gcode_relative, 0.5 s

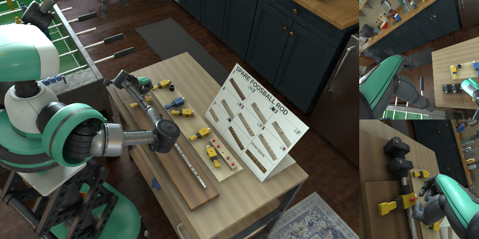R 502 -50 860, 12 -28 -95, 93 37 0, 6, tips 17 32 107, 18 62 108, 7 43 74, -10 40 66, -21 39 59. L 509 65 1270, 0 0 -100, -100 0 0, 96, tips 15 12 123, 21 -106 124, 4 -106 125, -13 -107 122, -28 -104 102. Base. Camera -204 -790 1890, 51 39 -77, 60 -80 0

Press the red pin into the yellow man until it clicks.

T1 G91 G1 X0.0 Y0.0 Z0.0 A0.0 B0.0 C0.0 S0.0
T1 M100 (thumb) 0.0 3.5 0.1
T1 M100 (index) 1.7 -8.4 0.4
